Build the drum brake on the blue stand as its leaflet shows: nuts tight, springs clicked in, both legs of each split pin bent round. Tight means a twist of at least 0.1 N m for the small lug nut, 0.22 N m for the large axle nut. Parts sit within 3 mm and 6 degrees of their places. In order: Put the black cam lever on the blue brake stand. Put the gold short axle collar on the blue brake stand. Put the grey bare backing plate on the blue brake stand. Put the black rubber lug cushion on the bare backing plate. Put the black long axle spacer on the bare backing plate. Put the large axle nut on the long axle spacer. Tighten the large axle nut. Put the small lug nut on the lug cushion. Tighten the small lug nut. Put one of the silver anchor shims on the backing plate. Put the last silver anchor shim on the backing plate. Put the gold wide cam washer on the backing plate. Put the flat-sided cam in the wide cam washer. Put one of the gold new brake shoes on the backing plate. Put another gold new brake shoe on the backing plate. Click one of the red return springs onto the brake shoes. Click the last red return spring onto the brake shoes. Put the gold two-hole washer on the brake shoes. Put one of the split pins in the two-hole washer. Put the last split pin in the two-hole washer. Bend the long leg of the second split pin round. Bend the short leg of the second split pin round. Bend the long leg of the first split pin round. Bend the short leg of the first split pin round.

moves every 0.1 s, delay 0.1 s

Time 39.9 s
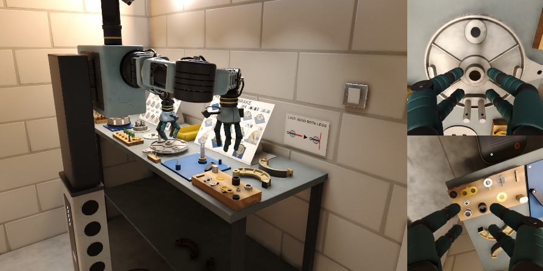C518 R516586494500600500467500594041t519472631i519529631m481528631r481472631e490525422 L451621622499600500420499440033t519525631i519476631m481476631r481525631e384536645

L499519500
L499515499
L499509499
hold
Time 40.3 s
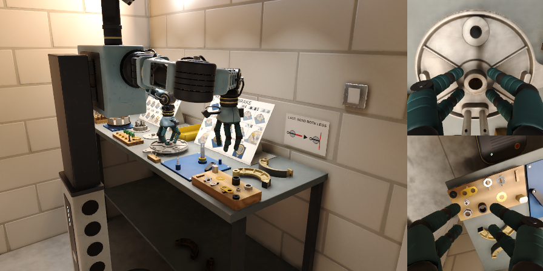C518 R516586494500600500467500594041t519472631i519529631m481528631r481472631e490525422 L451625622499600499420499440033t519525631i519476631m481476631r481525631e386538645

hold
hold
L499500500
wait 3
L498500501
hold
hold
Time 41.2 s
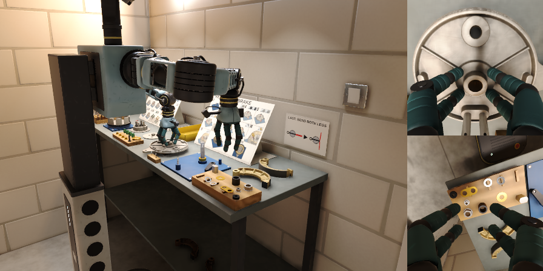C518 R516586493500600500467500594041t519472631i519529631m481528631r481472631e490525422 L451626622500600500420500440033t519525631i519476631m481476631r481525631e386538645

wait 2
Lt500495500i500506500m500505500r500494500
hold
Lt500494500m500506500
Lt500495500i500506500m500506500r500494500
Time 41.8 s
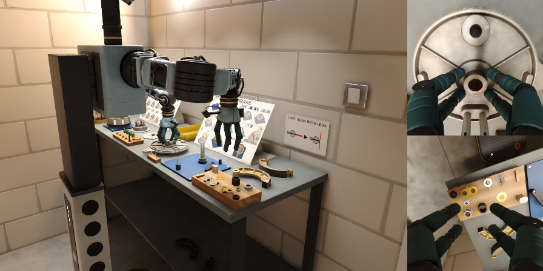C518 R516586494500600500467500594041t519472631i519529631m481528631r481472631e490525422 L451626622500600500420500440024t519520631i519480631m481479631r481520631e385538645

Lt500495500i500506500m500506500r500494500
Lt500499500i500506500m500506500r500494500
Li500501500m500506500r500499500
L499501500t500495498i500507498m500505498r500494498
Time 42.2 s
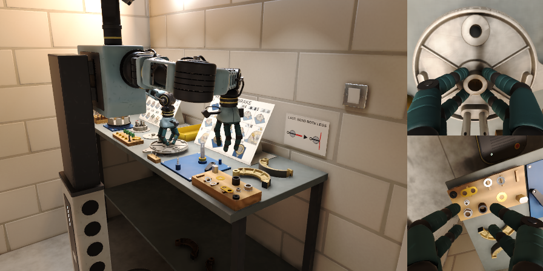C518 R516586493500600500467500594041t519472631i519529631m481528631r481472631e490525422 L451625622500600500420500440018t519518632i519484632m481485632r481516632e385538645

Lt500488496i500515494m500512494r500486494
Lt500484493i500522489m500520490r500478489
Lt500485494i500523489m500521490r500478489
hold
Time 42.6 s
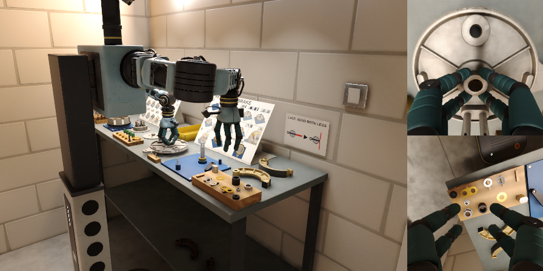C518 R516586494500600500467500594041t519472631i519529631m481528631r481472631e490525422 L451626622500600500420499440007t520511629i519488630m481490630r481511630e385538645

Lm500518491
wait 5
L499499499
hold
hold
L499486499
L499473499
L501460498
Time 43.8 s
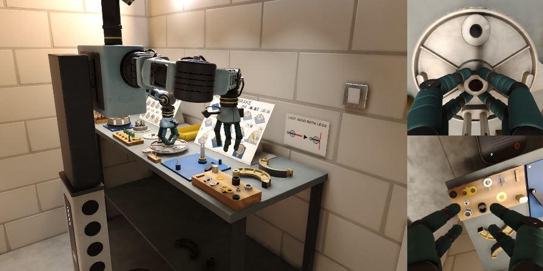C518 R516586494500600500467500594041t519472631i519529631m481528631r481472631e490525422 L451623622500600499420499440007t520511629i519488630m481490629r481512630e385537645

L504455494
L512454485
L521459475
L530466465
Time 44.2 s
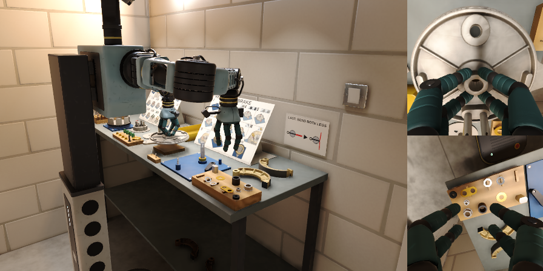C518 R516586494500600500467500594041t519472631i519529631m481528631r481472631e490525422 L455609617500600500420500440007t520511629i519488630m481491629r481512630e385534646

L536472460
L539477455e556499493
R499500499 L541480452e559499489
L542482449e563499483
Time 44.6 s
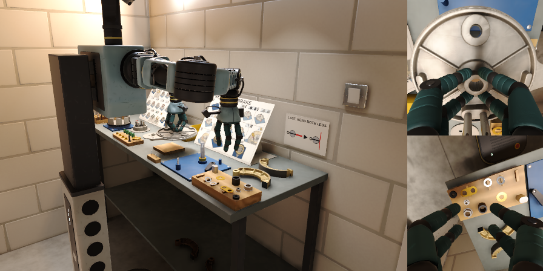C518 R516586494500600500467500594041t519472631i519529631m481528631r481472631e490525422 L468602604499600500420499440007t520511629i519488630m481491629r481512630e401534644

L543483448e561501479
L543484448e560500474
L542485449e557500470
L541487450e553499467
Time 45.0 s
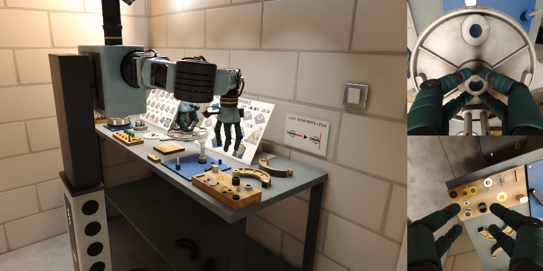C518 R516587494500600500467500594041t519472631i519529631m481528631r481472631e490525422 L480599589499600500420499440006t520511629i519488630m481491629r481512630e421534637

L539489452e548501465
L535494458e541501466
L529499465e533502469
L518501477
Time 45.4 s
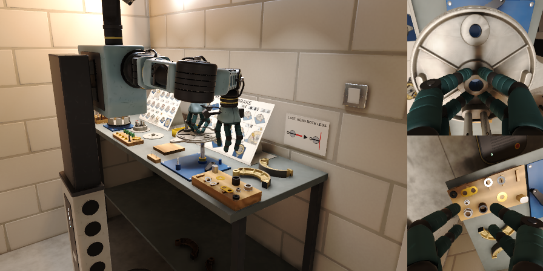C518 R516587493500600500467500594041t519472631i519529631m481528631r481472631e490525422 L493597574499600500420499440006t520511629i519489630m481491629r481511630e435534626

hold
hold
hold
hold
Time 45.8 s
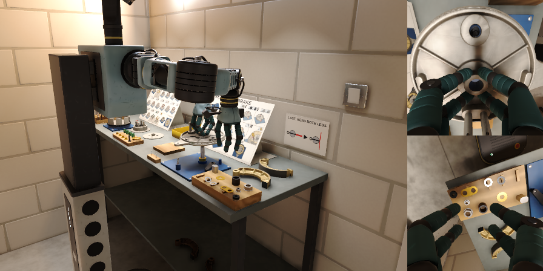C518 R516587494500600500467500594041t519472631i519529631m481528631r481472631e490525422 L495598572500600500420499440006t520511629i519489630m481491629r481511630e437535623

L499497500
hold
hold
L498498500499500501500
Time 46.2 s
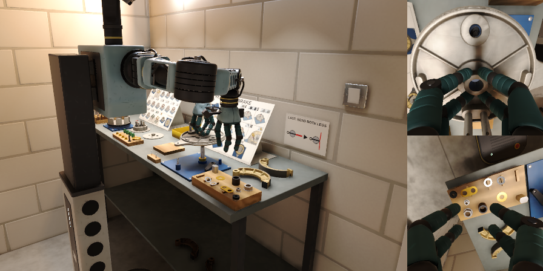C518 R516587493500600500467500594041t519472631i519529631m481528631r481472631e490525422 L495598572500600500420500440006t520511629i519489630m481491629r481511630e438535623

L499500501498500504500
L499502502497501505500
L500504502
L499504501
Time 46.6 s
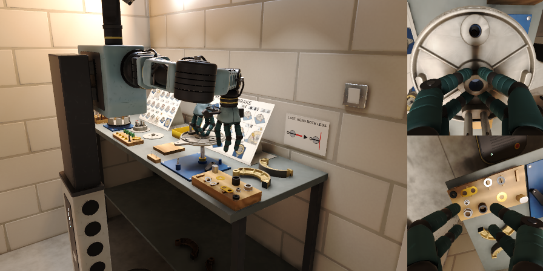C518 R516587493500600500467500594041t519472631i519529631m481528631r481472631e490525422 L495599572495600497419495441006t520511629i519489630m481491629r481511630e438536622

L499505501499500501500
L498504500
L498505500
L498504500
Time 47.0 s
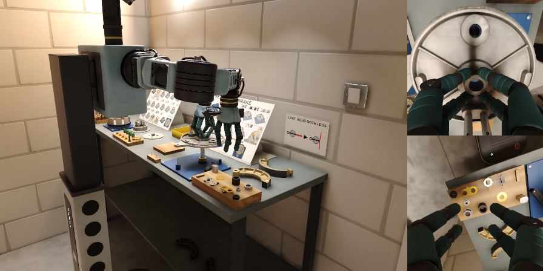C518 R516587493500600500467500594041t519472631i519529631m481528631r481472631e490525422 L495602572495600496419494441006t520511629i519489630m481491629r481511630e438537622

L498505500
L498504500
L498504500
L499504500
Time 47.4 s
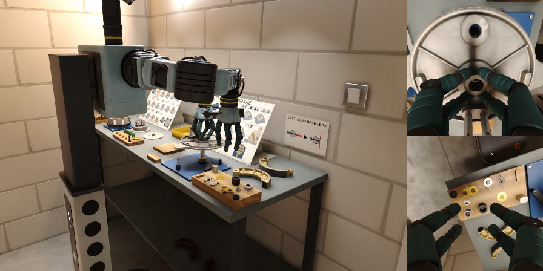C518 R516587493500600500467500594041t519472631i519529631m481528631r481472631e490525422 L495604572494600496419493441006t520511629i519489630m481491629r481511630e438538621

L499504500
L498505500
L498505501
L498505501
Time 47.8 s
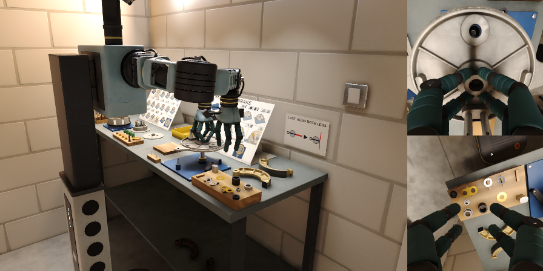C518 R516587493500600500467500594041t519472631i519529631m481528631r481472631e490525422 L495607573495600496419494441006t520511629i519489630m481491629r481511630e438539621

L498504501
L498504500
L498504500
L498505500
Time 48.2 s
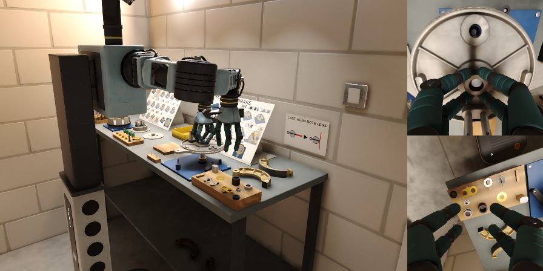C518 R516586493500600500467500594041t519472631i519529631m481528631r481472631e490525422 L495608573495600496419494441006t520511629i519489630m481491629r481511630e438540621

L498507500
L499497500
hold
hold
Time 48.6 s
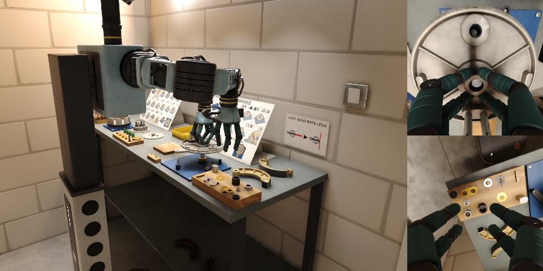C518 R516587493500600500467500594041t519472631i519529631m481528631r481472631e490525422 L495608573495600496419494441006t520511629i519489629m481491629r481511630e438540621

hold
L498497500
hold
hold
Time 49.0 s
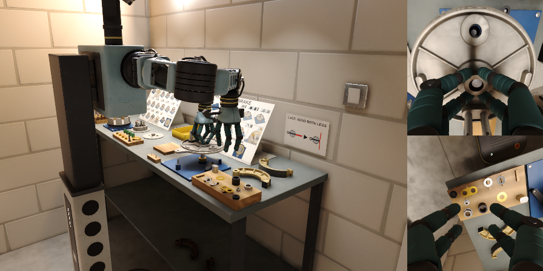C518 R516587493500600500467500594041t519472631i519529631m481528631r481472631e490525422 L495608573495600496419494441006t520511629i519489630m481491629r481511630e438540621

L499498500
L500498501
L499498501
L498499501
L497499501
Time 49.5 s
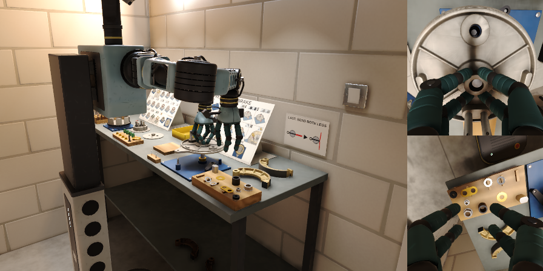C518 R516587493500600500467500594041t519472631i519529631m481528631r481472631e490525422 L495608573495600496419494441006t520511629i519489630m481491629r481511630e438540621

L497498501
L496498501
L496498500
L496499499
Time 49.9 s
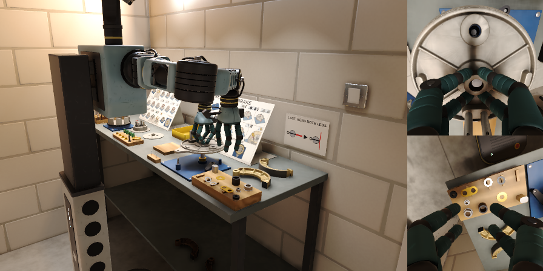C518 R516587493500600500467500594041t519472631i519529631m481528631r481472631e490525422 L495608573495600496419494441006t520511629i519489630m481491629r481511630e438540621

L497498498
L498498498
L499498498
L500498498
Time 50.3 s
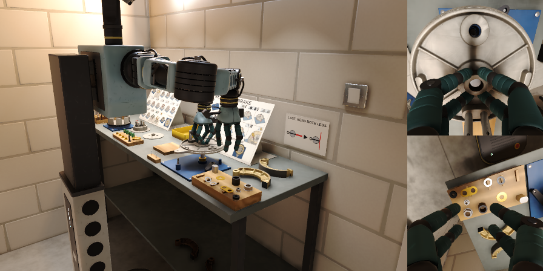C518 R516587494500600500467500594041t519472631i519529631m481528631r481472631e490525422 L495608572495600496420494441006t520511629i519489630m481491629r481511630e438540621

L501498499
L501498500
L501498501
L500497502
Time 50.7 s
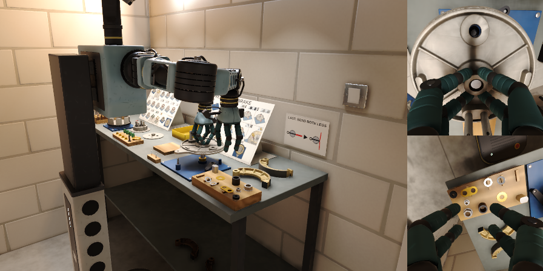C518 R516587493500600500467500594041t519472631i519529631m481528631r481472631e490525422 L495609572494600496419493441006t520511629i519489630m481491629r481511630e438540620

L499498502
L499498502
L498499502
L498499501
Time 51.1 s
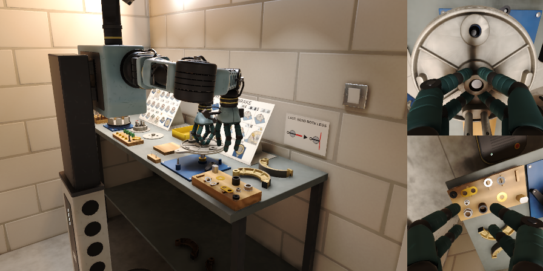C518 R516587493500600500467500594041t519472631i519529631m481528631r481472631e490525422 L495609573494600496419493441006t520511629i519489630m481491629r481511630e438540621

L498499500
hold
hold
hold
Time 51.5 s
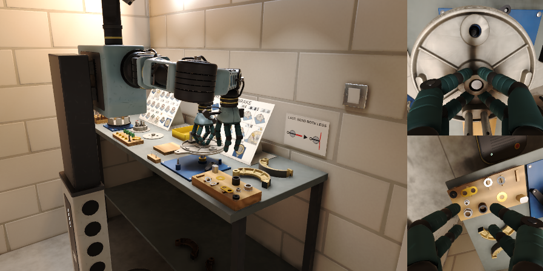C518 R516587493500600500467500594041t519472631i519529631m481528631r481472631e490525422 L495609573495600496419493441005t520511629i519489630m481491629r481511630e438540621

hold
L498499500
L498501500
L498503500
L498504501
L498504501
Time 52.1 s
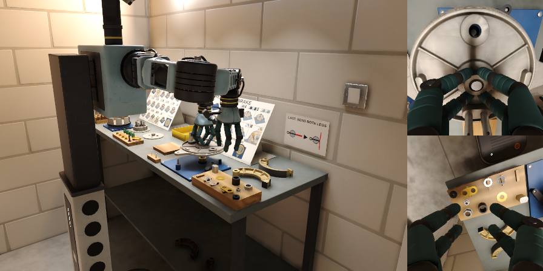C518 R516587493500600500467500594041t519472631i519529631m481528631r481472631e490525422 L495611572495600496419493441005t520511629i519489630m481491629r481511630e438541620

L498504501
L499504500
L499504500
L499504500
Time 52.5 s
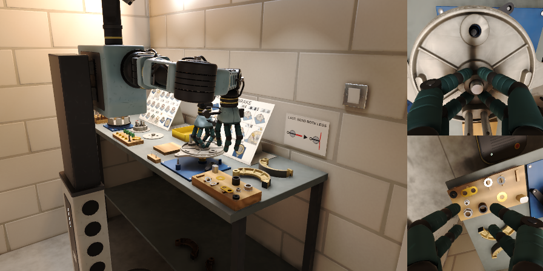C518 R516587493500600500467500594041t519472631i519529631m481528631r481472631e490525422 L495613572495600496419493441005t520511629i519489630m481492629r481511630e438542620

L498504501
L498504501
L498504501
L498504501
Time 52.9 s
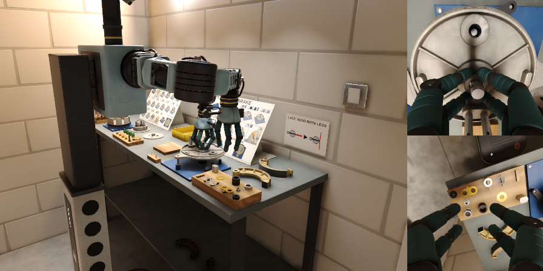C518 R516587493500600500467500594041t519472631i519529631m481528631r481472631e490525422 L495615573495600496419493441005t520511629i519489630m481492629r481511630e438543620

L498504501
L498505501
L498505501
L499505501
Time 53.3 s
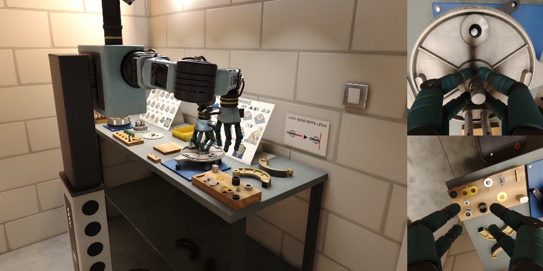C518 R516587493500600500467500594041t519472631i519529631m481528631r481472631e490525422 L495618573494600496419493441005t520511629i519489630m481492629r481511630e438544619

L499504501
L499504501
L498504501501500500500
L498504501
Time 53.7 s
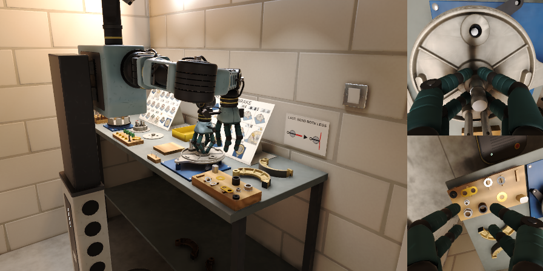C518 R516587493500600500467500594041t519472631i519529631m481528631r481472631e490525422 L495619573495600496419493441005t520510629i519489630m481492629r481511630e438545618

L498504501
L498503501
hold
hold
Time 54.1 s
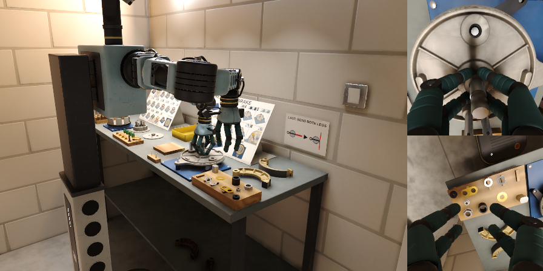C518 R516587493500600500467500594041t519472631i519529631m481528631r481472631e490525422 L495621573495600497419494441005t521510629i519489630m481492629r481511630e438546618

L498497500
hold
hold
hold
hold
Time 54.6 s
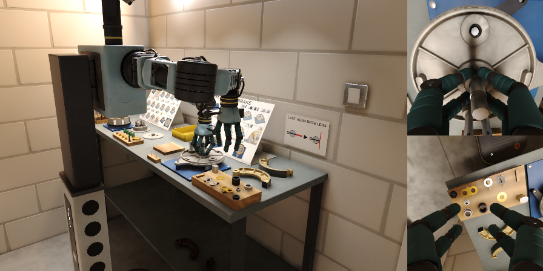C518 R516587493500600500467500594041t519472631i519529631m481528631r481472631e490525422 L495621573494600497419494441005t521510629i519489630m481492629r481511630e438546618

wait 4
R503512492500508500500t500504500i500496500m500496500r500504500 L498499500i500517492m500514493r500482491
R509525483500517500500 Lt498498499i500507497m500504498r500492497
R515540474500526500500t500500501i500499500m500499500r500501500 Lt498509501i500493500m500490501r500506500
R518548468500531499500t500505499i500492498m500491498r500509498 Lt498513502i500488501m500485502r500512501
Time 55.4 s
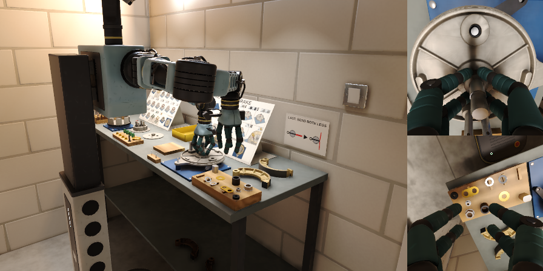C518 R519593490499600500480500598035t519475631i519526631m481525631r481475631e488525421 L495621572495600497419494441008t520512629i519488630m481490629r481512630e438546618

R519551467500533499500t500501500i500500501m500499500r500501500 Lt499514502i500487502m500484502r500513501
R518551468500532499500t500506499i500492499m500492499r500508499 Lt499510501i500488501m500486501r500512501
R516548472500528499500t500499501i500501501m500502501r500498501 Lt499503500i500491501m500493500r500505500
R513543477499523499500 L499500501t500499500i500493501m500497500r500501500
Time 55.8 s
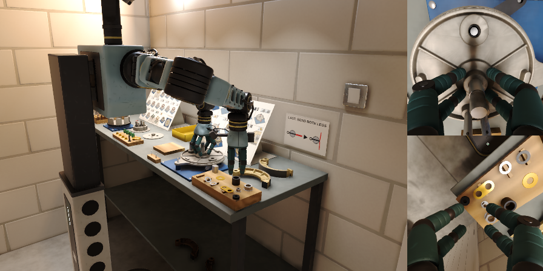C518 R525609480499600500515500599027t519478631i519521630m481520630r481480630e487525420 L495621572495600497419494441034t519526631i519476631m481474631r481525631e438545618

R508529485499515499500r500496501 L499497501m500501500r500498500
Rt500499500 L499491501m500503500
R500505498 L499476501i500501500
L498462501i500504500
